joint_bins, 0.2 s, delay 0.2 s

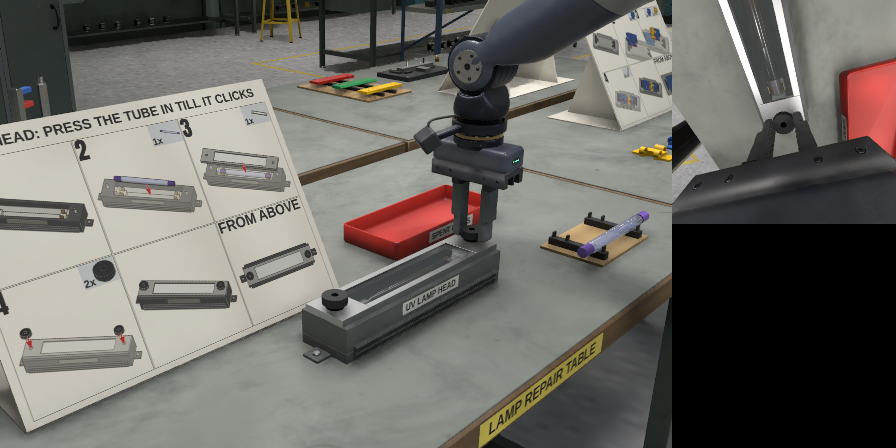R joints 37 38 85 0 56 91, 433 -279 921, 0 0 -100, 79 -61 0, 28. Torso joints 496. Base. Camera 548 700 1316, 7 -93 -37, -100 -7 0

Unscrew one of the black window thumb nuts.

128 129 128 130 128 47 1 128 128 128 128
